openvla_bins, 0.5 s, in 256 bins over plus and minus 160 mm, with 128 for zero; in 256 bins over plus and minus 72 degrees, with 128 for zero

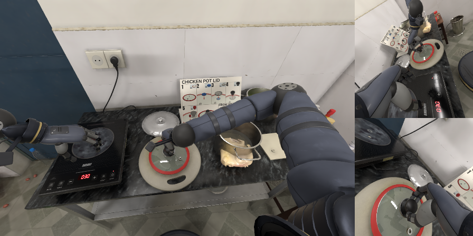R -37 134 598, -1 74 68, -40 -62 67, 31, tips 16 24 124, 24 70 125, 6 70 124, -10 43 55, -22 42 50. L -320 123 464, 0 73 69, -84 38 -40, 60, tips 15 -10 125, 21 -84 125, 4 -84 125, -12 -85 122, -27 -87 109. Base. Head -18 43. Camera 580, 0 -73 -68

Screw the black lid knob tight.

127 129 128 128 205 200 44 128 128 128 128 128 128 128 128 128 128 128 128 128 128 128 128 128 128 128 128 128 159 128 128 128 128 128 128 128 128 128 128 128 128 128 128 128 128 128 128 128 128
